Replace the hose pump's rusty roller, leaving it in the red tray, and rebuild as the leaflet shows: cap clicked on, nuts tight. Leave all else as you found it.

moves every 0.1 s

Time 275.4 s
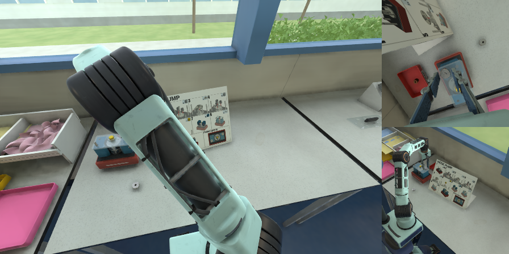C543 R425616369500600500515500401036e474527298

R501499501500444499500
R500500501500442500500
R500500500500443500500
R500500500500443500500
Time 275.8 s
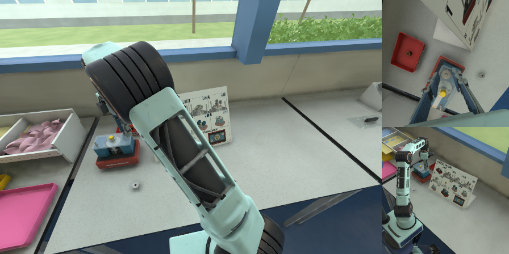C543 R424616369500600500585500447036e478526302

R500500500500442500500
R501500500500442500500
R500500500500442500500
R500500500500442499500
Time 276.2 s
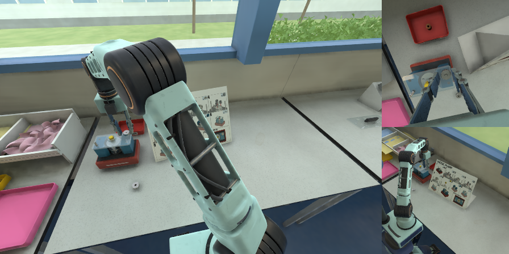C543 R424616369500600500595500530036e482525305

R500500500500443499500
R500500500499442500500
R501500500499443500500
R500500500500443499500
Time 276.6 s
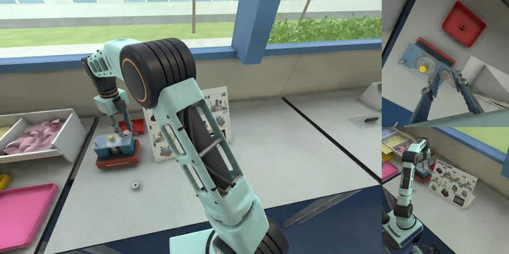C543 R425616369500600500539500592036e486525309

R500500500500442499500
R500500500500442500500
R501501500499442500500
R500500500500443500500
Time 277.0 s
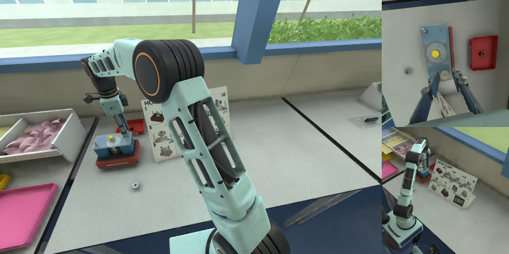C543 R424616369500600500455500589036e489525313

R500500500500443500500
R500500500500442500500
R500500500500442499500
R500500500500444499500e505502507
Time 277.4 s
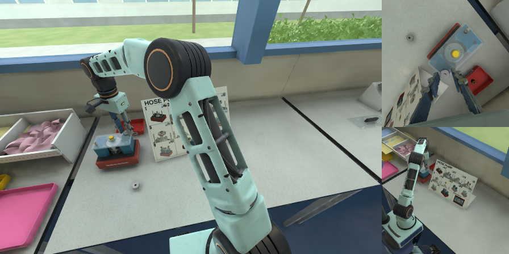C543 R424616369500600500403500525036e493526317

R500500500499444500500
R500501500499450500500
R500501500500463500500
R500500499500479500479
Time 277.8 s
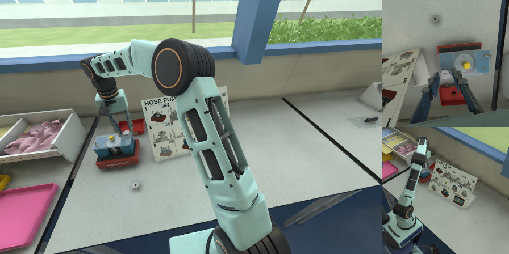C543 R424616369500600500408500461036e496528320

R500500500500492500500
hold
hold
hold
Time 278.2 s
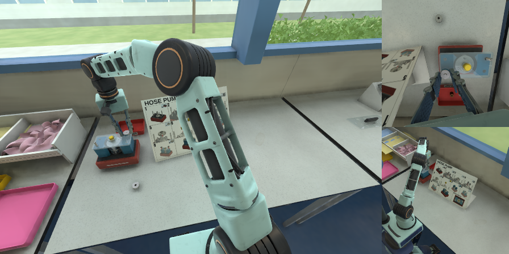C543 R424616369500600500409500458027e496528320

hold
R500500500500505500500
R500500500500514500500
R500500500500528500500
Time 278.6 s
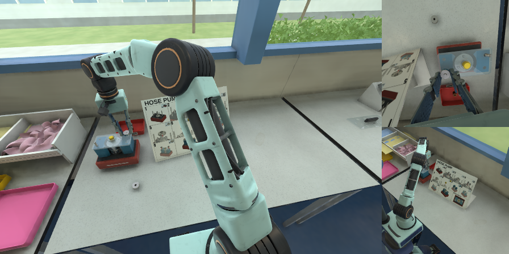C543 R425616369500600500404500472027e495528320

R499500500500544500500
R499500500500554501500
R499500500501556501500
R499500500501557500500
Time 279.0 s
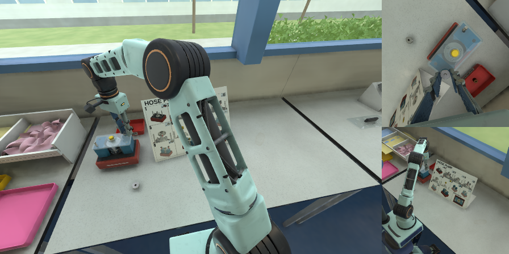C543 R425616369500600500413500549027e492526316

R498500500501556500500
R498500500501557501500
R498500500501558501500
R498500501501558501500
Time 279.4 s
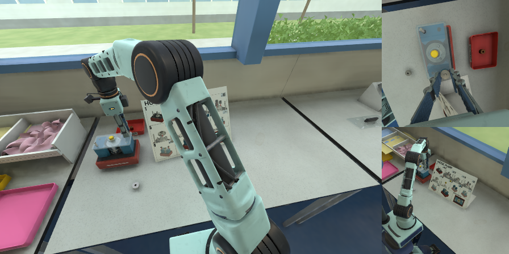C543 R425616369501600500480501598027e489525313

R498500501501557501500
R498500501501558501500
R498500501501558501500
R497500501501556501500
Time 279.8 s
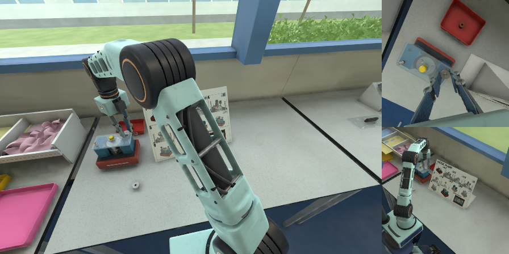C543 R425617369500600499562501579027e486525309

R497500502501558500500e489501489
R498500502501557500500
R498500502502558500500
R498500502502558501500
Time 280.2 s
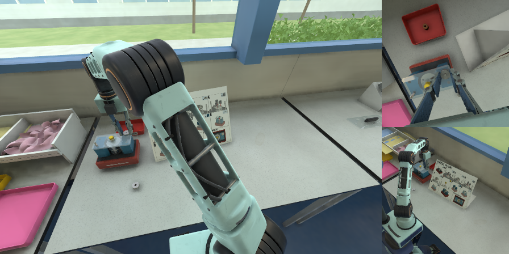C543 R425617369500600499600500505027e481525305

R498500502501557500500
R498500502501558500500
R498500502501557500500
R498500502501558501500
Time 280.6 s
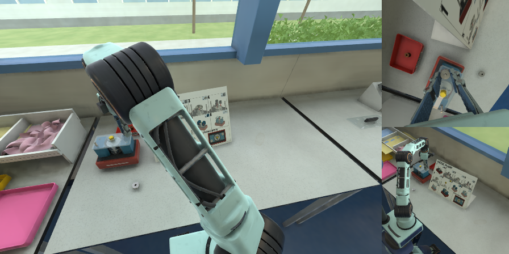C543 R425617369500600499568499427027e478526302

R498500501501558501500
R498500501501557500500
R498500501501556500500
R498500501501549500500
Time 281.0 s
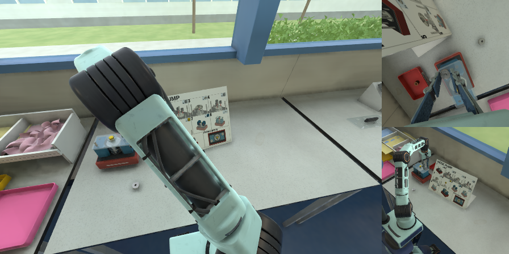C543 R425617369500600499492499400027e474527299

R498500501501536501500
R498500501501521501500e494502493
R498500501501509500500
hold
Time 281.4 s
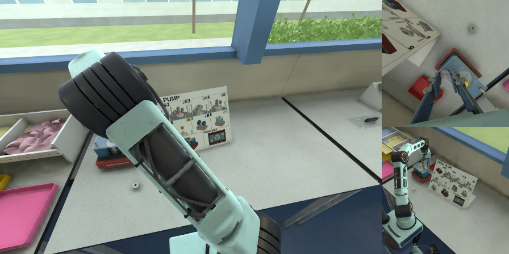C543 R425617369501600499465500406027e471528297

R498500501501500500500
hold
hold
R498500501501499501515
R498500501501499501509
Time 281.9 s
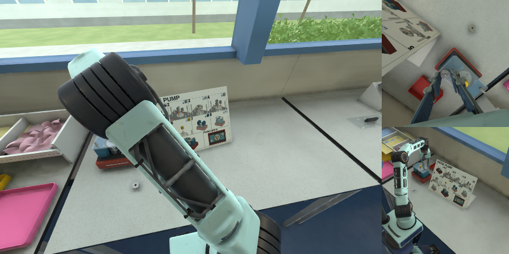C543 R424617369500600500465500406030e471528297

hold
hold
R501500499500495500500
R501500499500486500500
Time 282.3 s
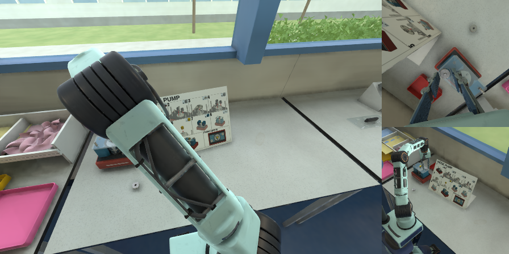C543 R424617369500600500470500404036e472528297

R500500500500472500500
R500500501500456500500
R500500501500447500500
R501499500500444499500
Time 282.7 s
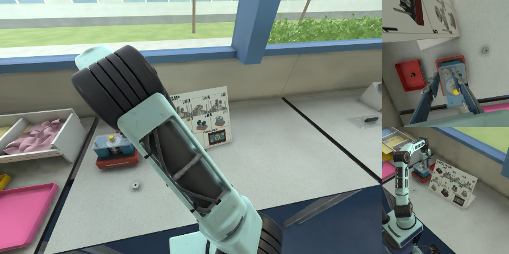C543 R424617369500600500536500407036e475527299

R501500500500443499500
R500500500500442500500
R500500500500442500500
R500499500500443500500
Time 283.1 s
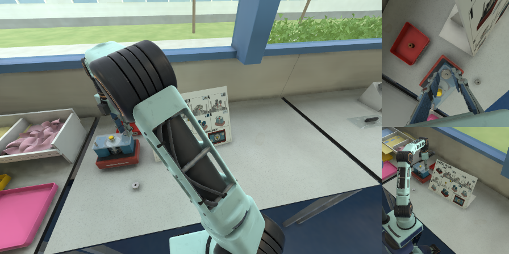C543 R424616369500600500594500466036e479525303

R500500500500442500500
R501500501500442499500
R501500500500443499500
R500500500499442500500
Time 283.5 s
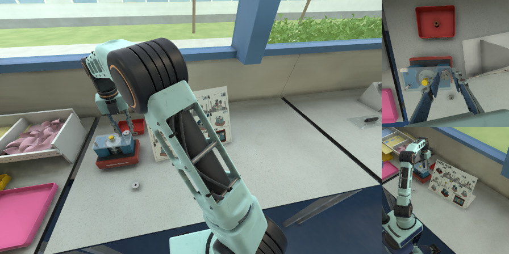C543 R424616369500600500586500550036e483525306

R500500500499442500500
R500501500500443500500
R500501499500442500500
R500500500500442499500
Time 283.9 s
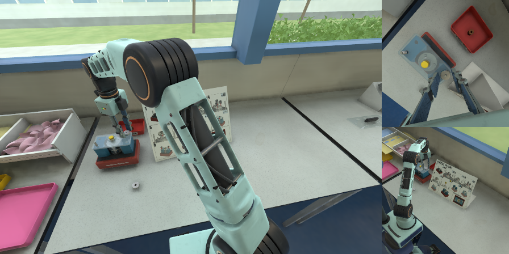C543 R424616369500600500518500598036e487525310

R500500500500443499500
R500500500500443500500
R501500500500443500500
R500500500500443500500
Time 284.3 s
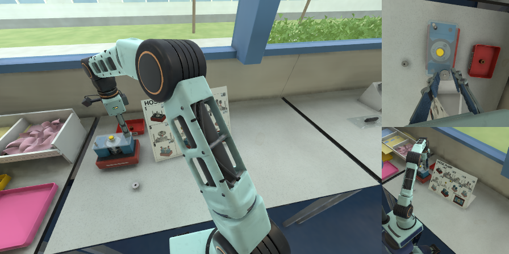C543 R424616369500600500437500578036e490525314

R500500500499443499500
R500500500499443499500
R500500500500442500500
R500500500500443500500
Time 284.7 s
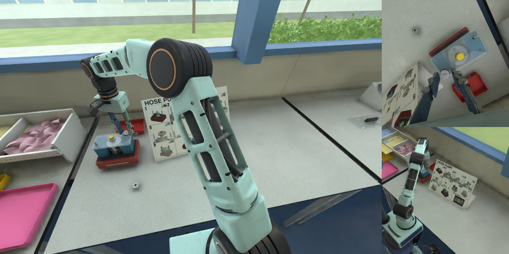C543 R425616369500600500400500503036e494527318

R500500500500451500500
R500501500500464500500
R500500500500478500479e501500501
R500500500
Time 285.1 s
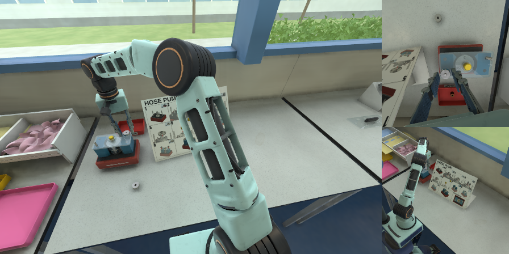C543 R424616369500600500409500458034e496528320

hold
hold
hold
hold
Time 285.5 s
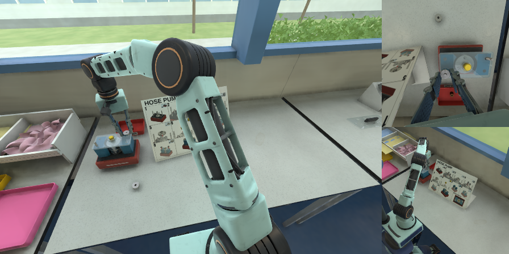C543 R424616369500600500409500458027e496528320

R500500500500505500500
R500500500500514500500
R500500500500528500500
R500500500500543500500
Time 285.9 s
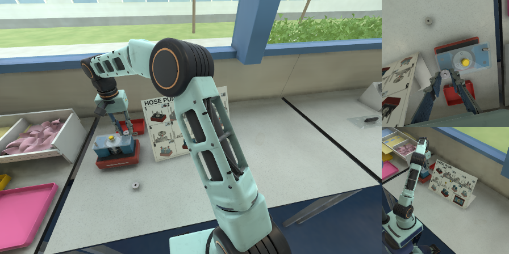C543 R425616369500600500401500488027e495527319

R499500499500553500500
R499500499500557501500
R499500499500557501500
R499500500501557500500
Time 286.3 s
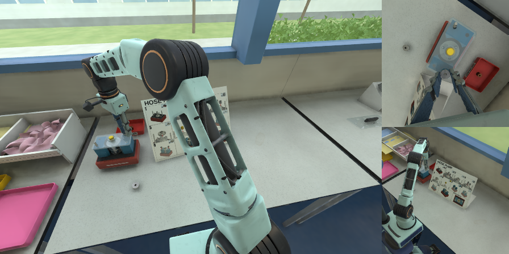C543 R425616369500600500425500566027e492526315

R498500500501558500500
R498500500501557501500
R498500500500558501500
R498499501501557501500
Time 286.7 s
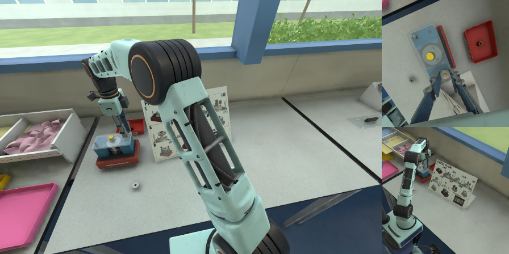C543 R425617369500600499501501600027e488525312

R497499501501558501500
R497499501501558501500
R498499501501558501500
R499499501501557501500
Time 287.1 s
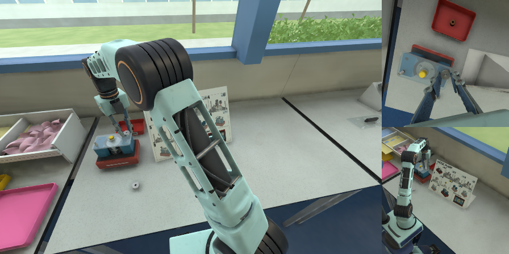C543 R425617369500600500577500564026e485525308

R499499501501557500500
R499499501501558500500
R499499501501559500500
R499499500501558500500e488501489
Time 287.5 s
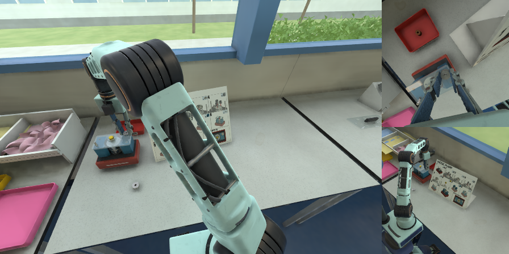C543 R425617369500600499599500483026e481525305

R499499500501557500500
R499499500501558500500
R498499500501557500500
R498499500500558501500
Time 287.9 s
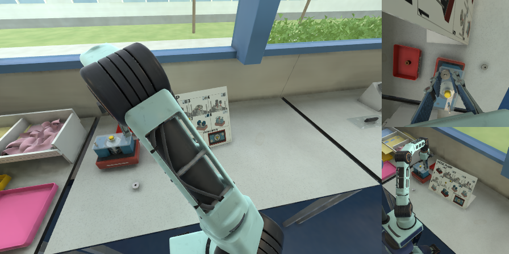C543 R425617369501600500553499415026e477526301

R498499501500559501500
R499499501501559500500
R500500501501552500500
R501500501500536500500
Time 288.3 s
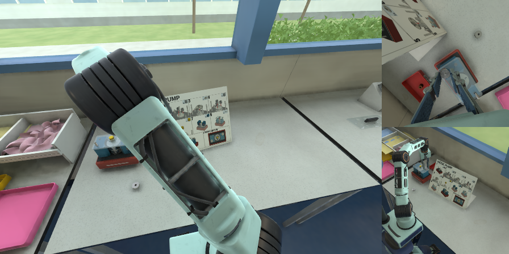C543 R425617369500600499478499402026e473527298

R501500500500522500500
R500500500501510500500
hold
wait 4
R501501500
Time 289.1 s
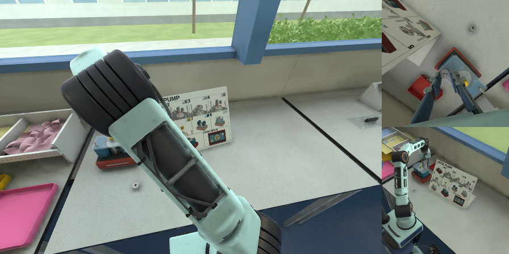C543 R425617369499600500466500406026e472528297

hold
hold
R501501500500501499514
hold
hold
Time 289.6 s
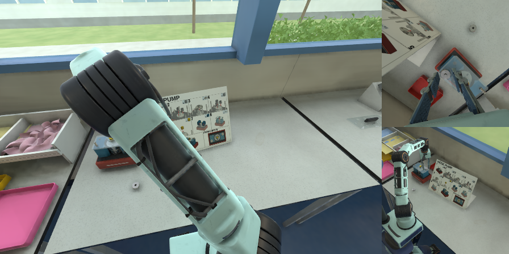C543 R425617369500600500465500406040e472528297

hold
R499496500
R500489500
R501484497500496500500
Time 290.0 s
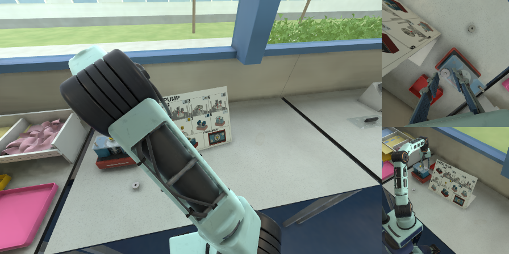C543 R425614369500600500466500406040e473527297

R503483492500489500500
R505487482500477500500
R509492471500463500500
R511495464500453500500
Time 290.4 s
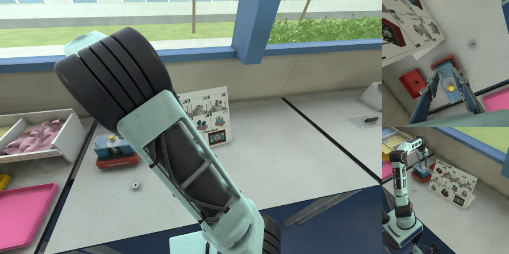C543 R428609360500600500507500400040e479521292

R512499460500449500500
R512503459499446500500
R513506460499447499500
R513513460500447499500
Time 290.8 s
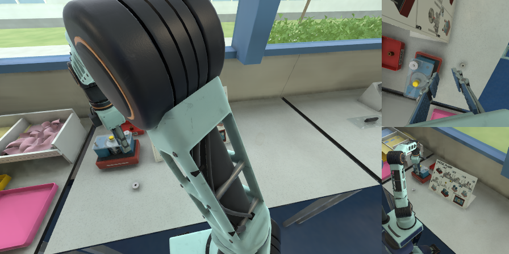C543 R433611342500600501577500436040e491511284

R512520458500445499500
R511528462499450499500
R510539467499455499500
R508547474499465500500e494502499
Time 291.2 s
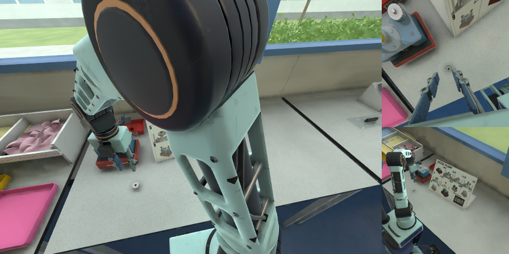C543 R438625326500600501600500502040e497508280

R505548483499478500500
R503543490499488500500
R501528497500495500500
R501515499
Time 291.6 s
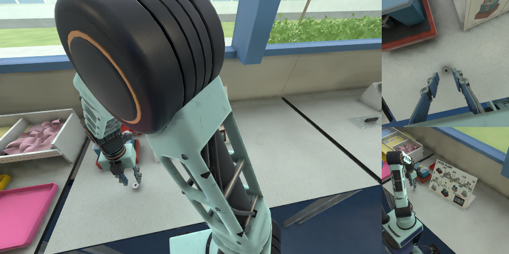C543 R439641322501600500598499519040e491511283

R500505500
hold
hold
R500500500
R500504500
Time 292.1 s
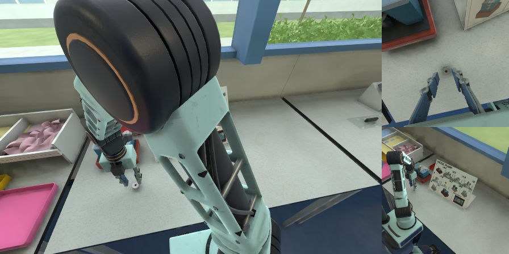C543 R439642323500600500598500519040e490511283

R501511500
R502516500
R502516500
R500512500
